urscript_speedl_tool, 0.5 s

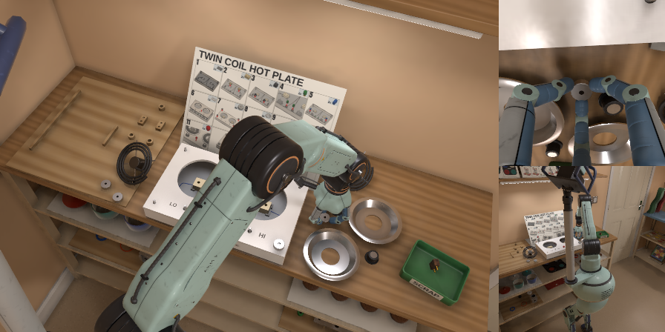R 251 1013 592, 1 100 1, 80 -1 60, 23, tips 0 -20 146, 17 9 146, -17 9 146. Base. Camera 1030, 4 80 60, 100 -5 0

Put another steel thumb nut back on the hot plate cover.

speedl(in_tool([0.000, -0.002, -0.027, 0.00, 0.00, 0.00]), a=5)
rq_move(243)
set_thumb([0.000, 0.014, -0.008])
set_index([-0.015, -0.009, -0.010])
set_middle([0.015, -0.007, -0.010])
set_base([0.000, 0.000, 0.000])
